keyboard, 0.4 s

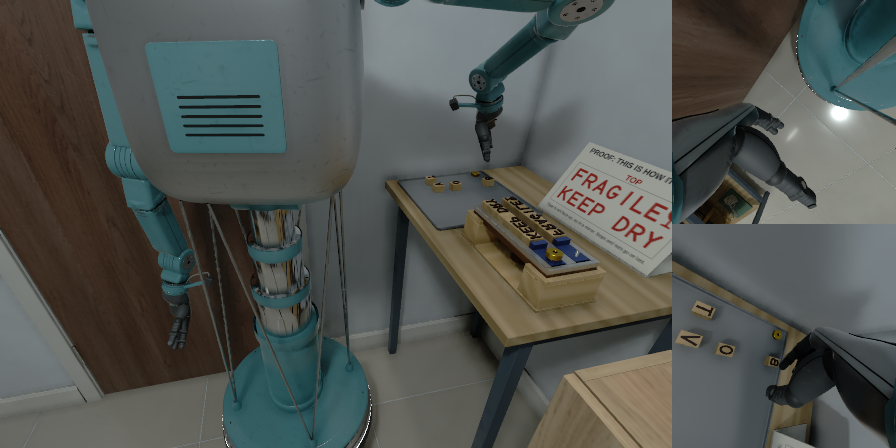R 409 359 925, 14 92 -38, 32 32 89, 18, tips 15 24 124, 15 70 125, 7 44 74. L -435 726 610, -4 57 -82, 25 -79 -56, 96, tips 15 12 123, 21 -106 124, 4 -106 125. Base. Camera 1268, -1 52 85, 100 3 0

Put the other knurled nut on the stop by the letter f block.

R> a5 f7 w34 i13 e14 j2 x1
